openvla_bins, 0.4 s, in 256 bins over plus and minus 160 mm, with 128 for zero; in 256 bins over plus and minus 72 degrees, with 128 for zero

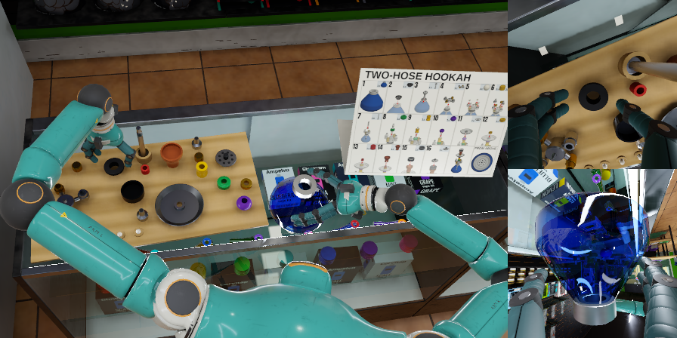R 130 66 1287, -88 -1 48, -30 80 -52, 126, tips 0 -75 146, 12 74 147, -12 74 146. L -367 -27 1330, -7 53 84, 97 23 -6, 68, tips 0 43 146, 12 -42 146, -12 -42 146. Base. Camera 1190, 7 -53 -84

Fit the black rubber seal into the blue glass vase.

128 128 129 129 126 130 255 128 132 128 128 124 128 128 123 128 128 128 128 128 128 128 139 128 128 128 128 128 128 128 128 128 128 128 128
